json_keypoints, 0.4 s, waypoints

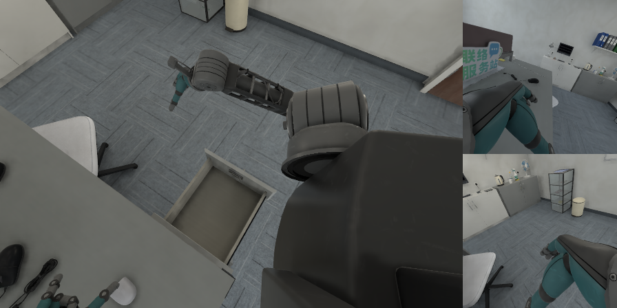R 398 -458 1005, 60 26 -76, 14 -96 -22, 96, tips 15 -12 123, 21 106 124, 4 106 125, -13 107 122. L 457 61 1035, 2 -78 -62, -100 0 -4, 72, tips 15 12 123, 16 -105 124, 6 -44 74, -10 -41 66. Base. Head -83 67. Camera 167 -58 1512, 5 -39 -92, -99 -12 0
{"right": {"points": [326.2, -489.5, 1095.7, 389.9, -402.1, 1017.8, 406.3, -514.0, 992.1], "thumb": [15.0, -11.9, 123.1], "index": [21.1, 105.6, 124.2], "middle": [3.9, 106.2, 125.3], "ring": [-12.5, 106.7, 121.6]}, "left": {"points": [454.7, 155.2, 1109.4, 411.1, 61.4, 1033.1, 502.8, 61.0, 1036.4], "thumb": [15.1, 12.3, 123.0], "index": [15.6, -105.5, 123.8], "middle": [5.9, -43.5, 74.2], "ring": [-9.7, -40.6, 66.2]}, "base": [0.0, 0.0, 0.000], "head": [-1.454, 1.164]}

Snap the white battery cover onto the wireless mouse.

{"right": {"points": [325.5, -489.1, 1095.2, 389.1, -401.8, 1017.2, 405.3, -513.7, 991.4]}, "left": {"points": [453.6, 155.5, 1109.0, 410.1, 61.8, 1032.7, 501.6, 61.4, 1036.0], "thumb": [15.0, 12.0, 123.1], "index": [15.7, -105.6, 124.2], "middle": [5.9, -43.5, 74.1]}, "base": [1.2, 2.6, -0.037]}
